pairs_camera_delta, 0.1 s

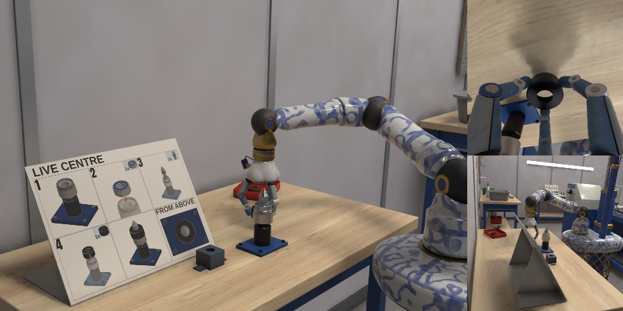R 78 154 1607, -2 97 24, 100 1 5, 51, tips 0 -34 146, 29 17 146, -29 17 146. Base. Camera 1445, 2 -97 -24

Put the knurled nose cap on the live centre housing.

position x=+1 y=-43 z=-35 rotation rx=+0.1 ry=-4.2 rz=-1.0 grip=-15 thumb thumb_x=+0 thumb_y=+15 thumb_z=-5 index index_x=-19 index_y=-11 index_z=-8 middle middle_x=+19 middle_y=-11 middle_z=-8 | base forward=+0 left=+0 turn_left=+0.0
